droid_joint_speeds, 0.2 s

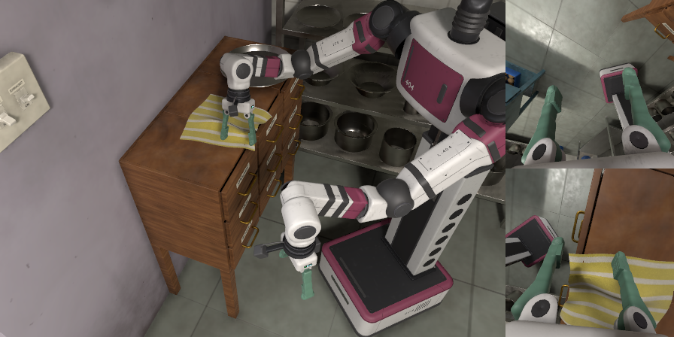R joints 36 35 72 -129 99 -39, 524 -255 947, 18 29 -94, 70 -70 -9, 80. L joints 52 6 62 11 -112 13, 562 212 935, 0 0 -100, 0 -100 0, 100. Torso joints 797. Camera 813 620 1818, -24 -63 -74, -92 38 -3

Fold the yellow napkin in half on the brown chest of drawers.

[-0.11, -0.07, -0.08, -0.08, -0.16, -0.11, 0.20, 0.00, 0.01, -0.02, 0.01, 0.01, -0.01, 0.00, 0.000]
